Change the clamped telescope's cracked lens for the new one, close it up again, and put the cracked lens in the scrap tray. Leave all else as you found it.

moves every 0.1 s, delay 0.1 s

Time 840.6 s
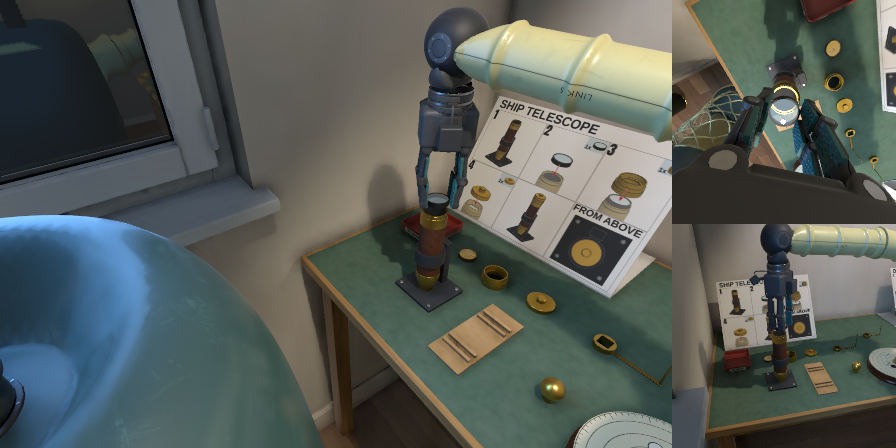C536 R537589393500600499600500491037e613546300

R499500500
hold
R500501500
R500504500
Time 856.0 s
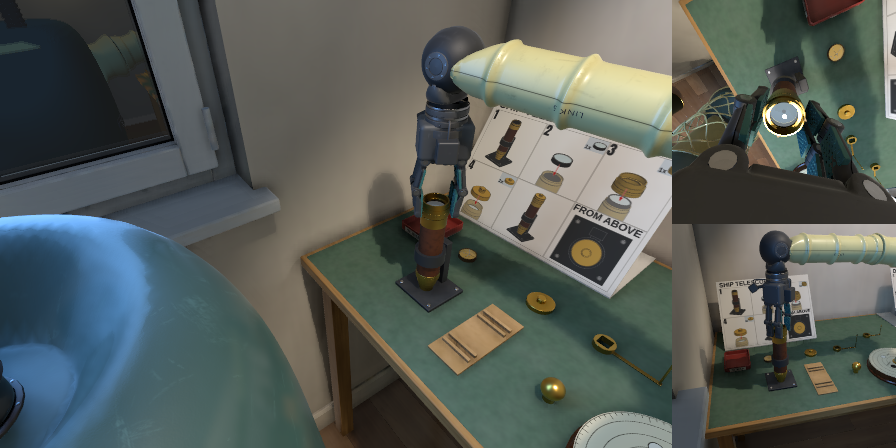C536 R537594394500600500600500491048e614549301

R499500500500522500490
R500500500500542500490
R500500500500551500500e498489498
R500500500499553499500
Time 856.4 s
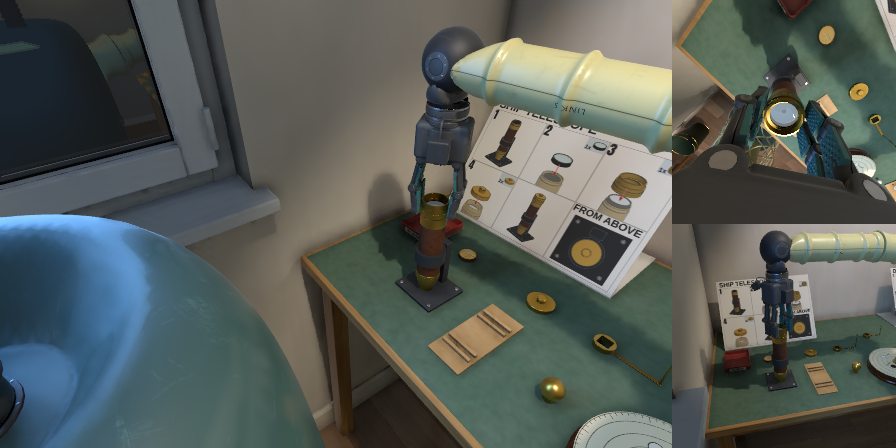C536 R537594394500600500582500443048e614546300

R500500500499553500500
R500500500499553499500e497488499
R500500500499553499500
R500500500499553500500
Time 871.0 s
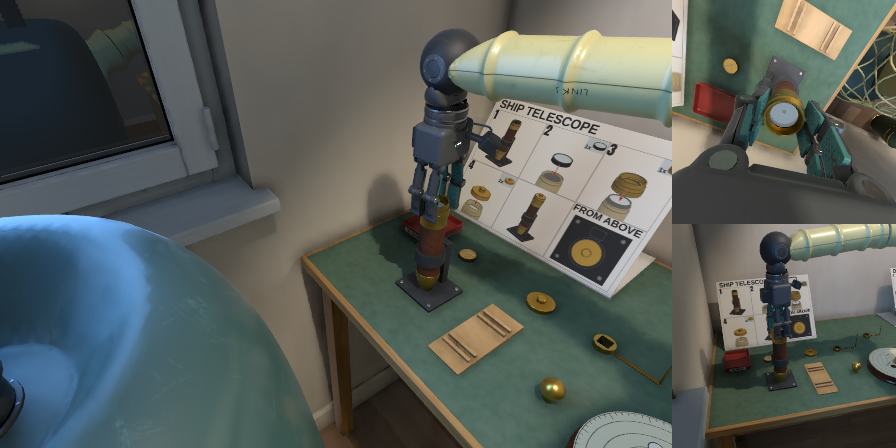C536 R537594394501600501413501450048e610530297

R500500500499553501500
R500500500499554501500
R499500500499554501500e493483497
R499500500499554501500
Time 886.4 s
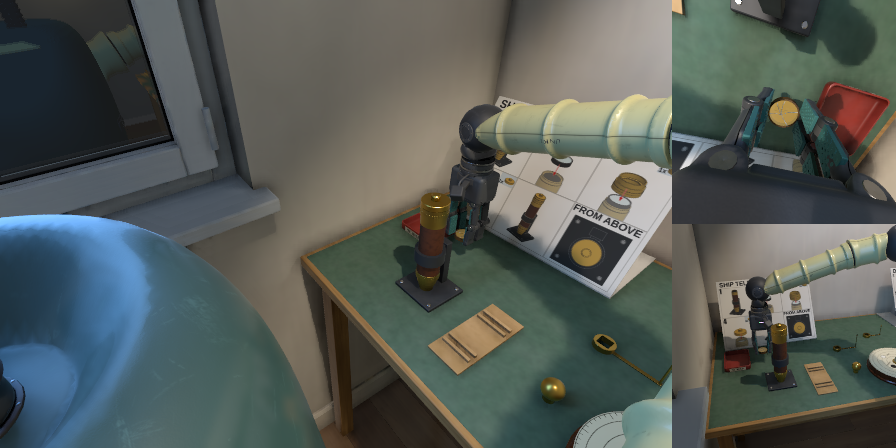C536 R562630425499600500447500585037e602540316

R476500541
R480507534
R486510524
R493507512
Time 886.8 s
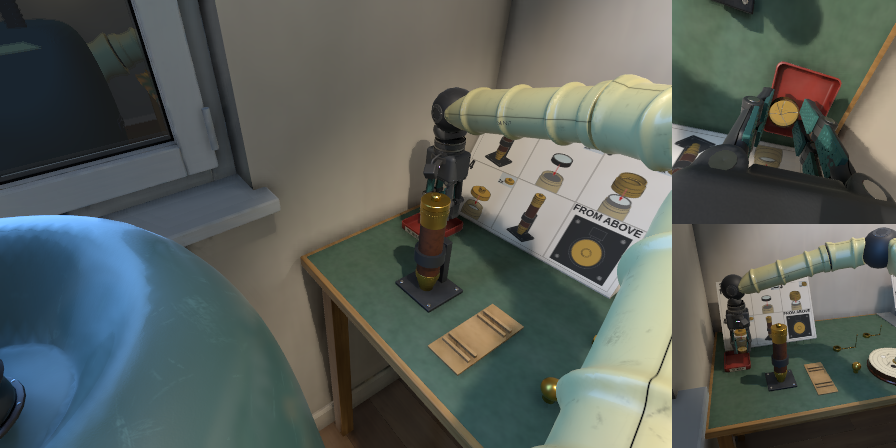C536 R552629443500600499447501585037e588545332

hold
hold
hold
R499507502
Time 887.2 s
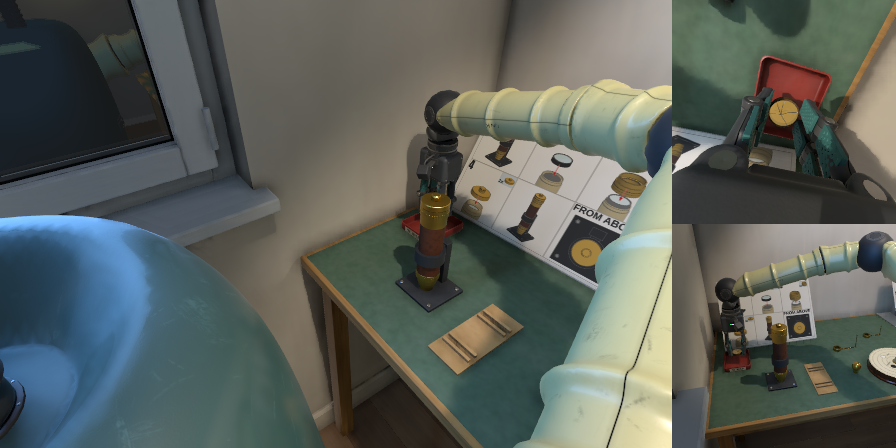C536 R551630445500600500447500585037e587545333

R498515503
R498520503
R499519501
R500516500
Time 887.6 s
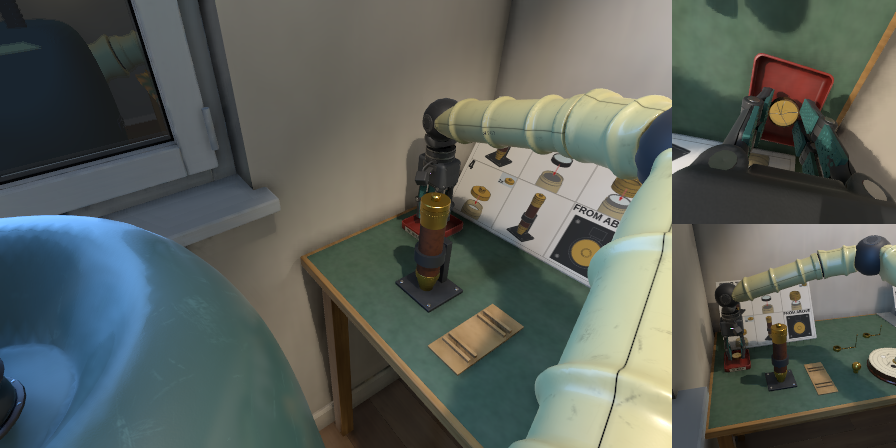C536 R550636446500600500447500585037e586548335

R500512499
R499506500
hold
hold
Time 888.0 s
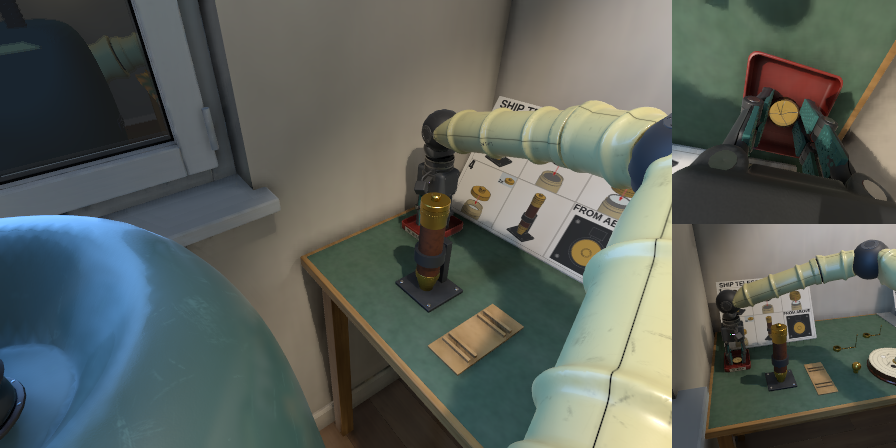C536 R550640446500600500447500585037e586551335

hold
R500502500500500500515
R500502500500500500512
hold
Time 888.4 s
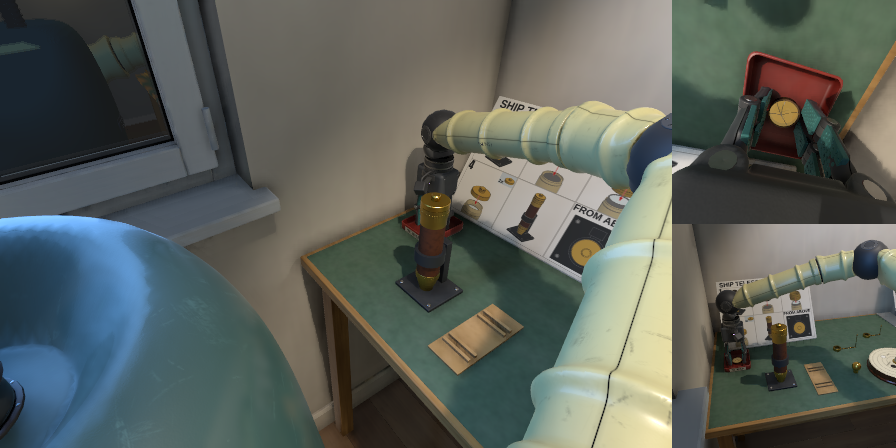C536 R550641446500600500447500585050e586551335

hold
R500492499
R500482500
R500468500500500500529
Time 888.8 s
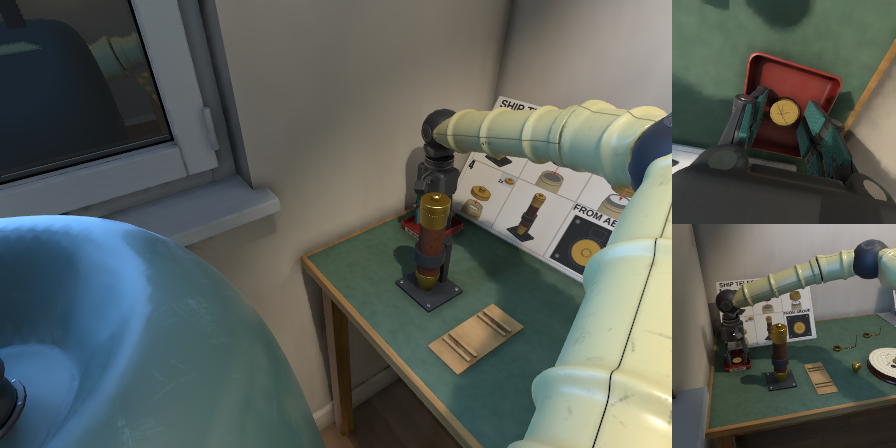C536 R550637446500600500447500585049e586549335

R500456500
R499448499
R496446497
R493448493
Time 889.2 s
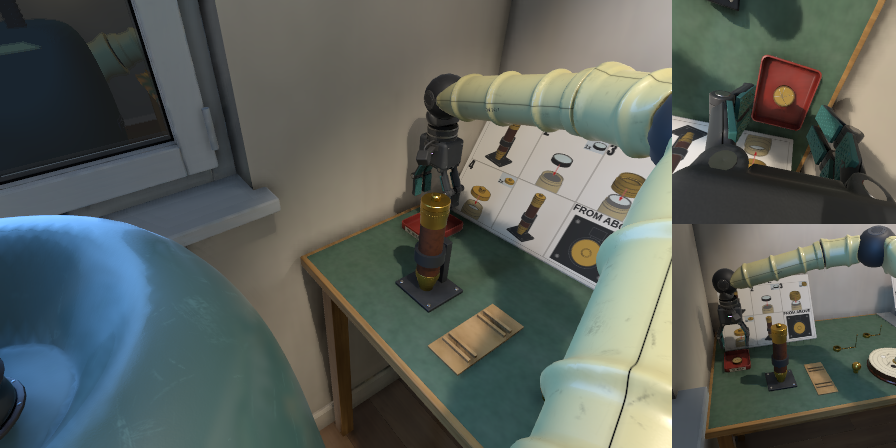C536 R550617445500600500447500585078e586538332

R489449489
R485451485
R480455480
R476458477500500500534
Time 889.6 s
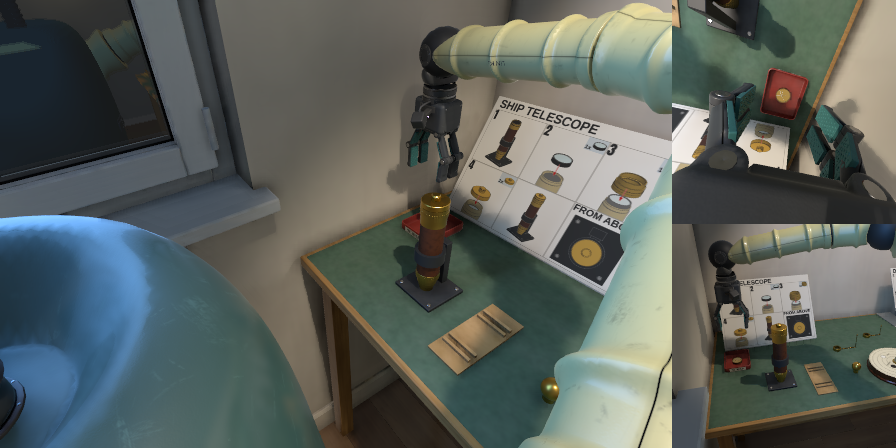C536 R544598440500600500447500585078e585529328

R474461474
R473462473499500501500
R472464472
R471465471e498478486
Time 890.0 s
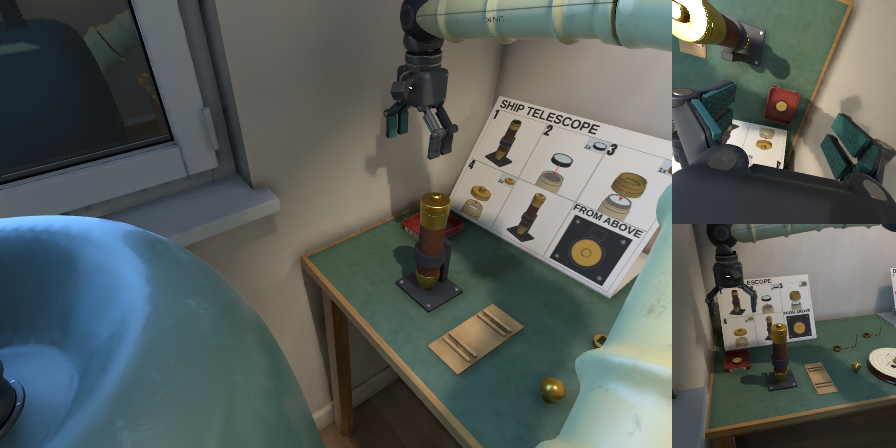C536 R533581429500600501447500585112e585516321

R471464471e498479486
R472464472
R472465472
R474468475
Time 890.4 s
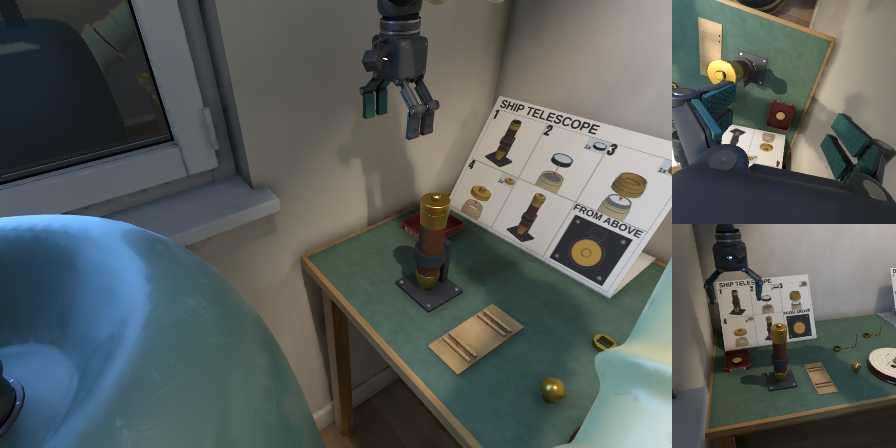C536 R520566417500600501447500585112e584506314

R480475481
R488485488
R495494495
hold
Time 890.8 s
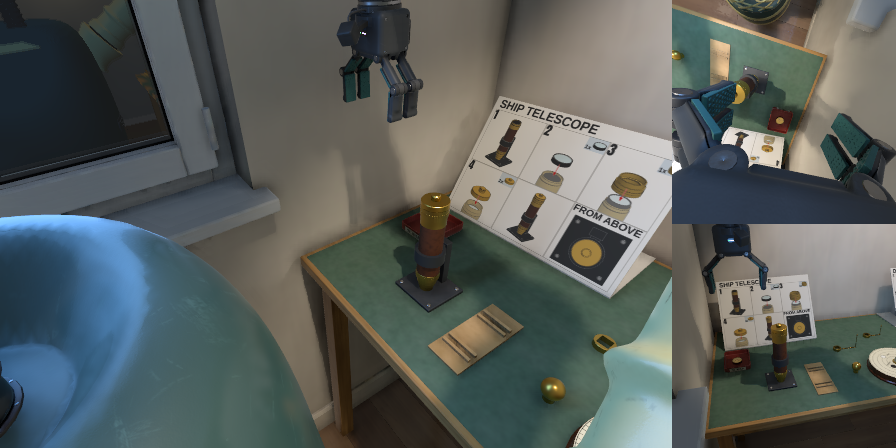C536 R513557410500600500447500585112e581498310

hold
hold
hold
hold
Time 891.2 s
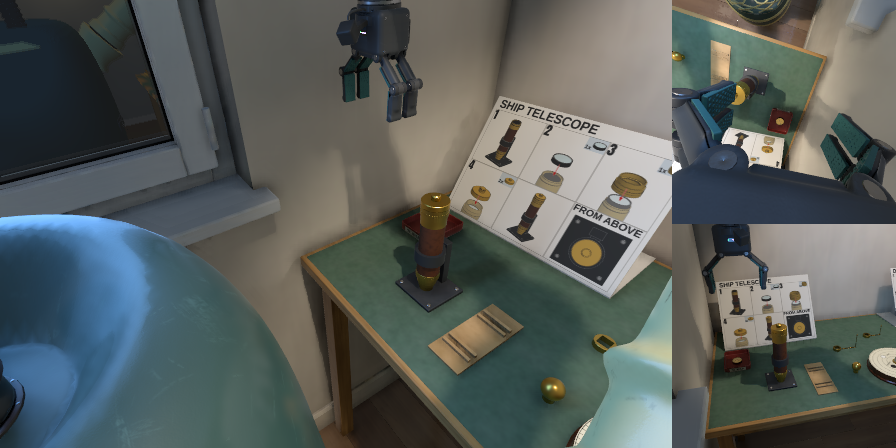C536 R513557410500600500447500585112e581499310

hold
hold
hold
hold
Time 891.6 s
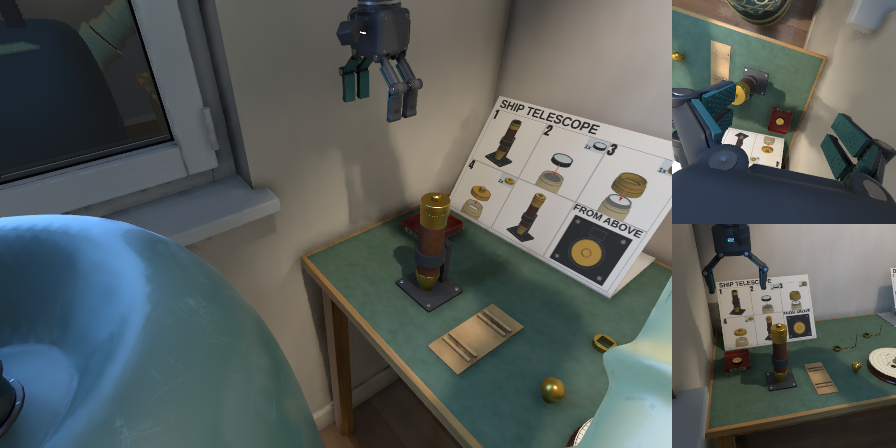C536 R513557410500600500447500585112e581499310

hold
hold
hold
hold
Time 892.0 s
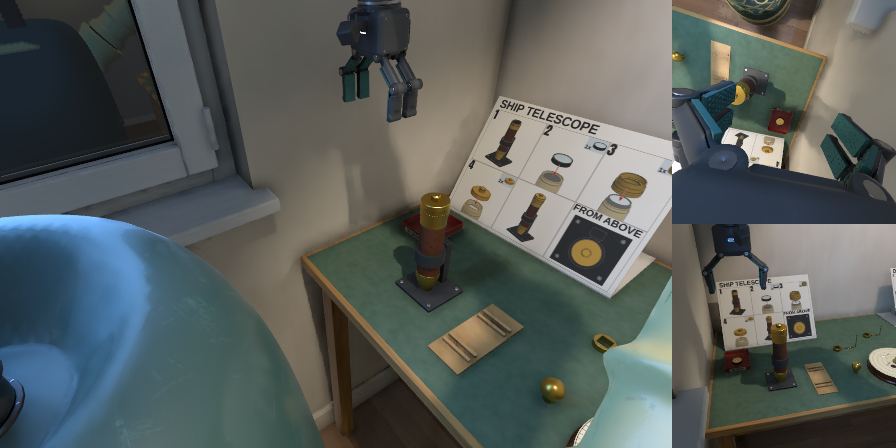C536 R513557410500600500447500585112e581499310

done
